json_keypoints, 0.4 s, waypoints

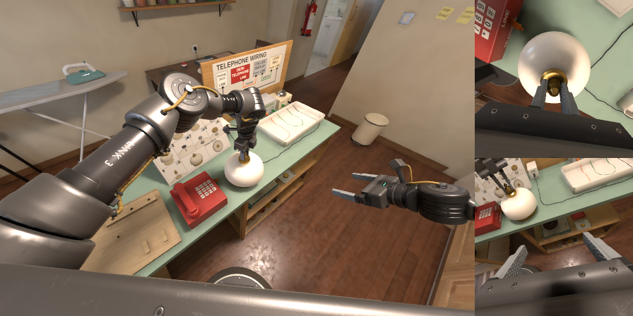R 452 -351 228, 61 47 -64, 61 -79 0, 110. L 620 11 161, 0 0 -100, 89 -46 0, 24. Base. Head 5 49. Camera 127 6 703, 66 5 -75, 8 -100 0
{"right": {"points": [379.5, -407.8, 305.3, 412.5, -300.1, 228.6, 491.7, -402.8, 228.0]}, "left": {"points": [620.2, 10.8, 281.2, 640.2, 0.8, 161.2, 600.7, 21.0, 161.1]}, "base": [0.0, 0.0, 0.000], "head": [0.079, 0.851]}

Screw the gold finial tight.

{"right": {"points": [379.9, -407.5, 305.0, 412.9, -299.8, 228.2, 492.1, -402.5, 227.6]}, "left": {"points": [621.6, 11.4, 280.3, 624.0, -8.6, 160.3, 619.8, 30.9, 160.2]}}
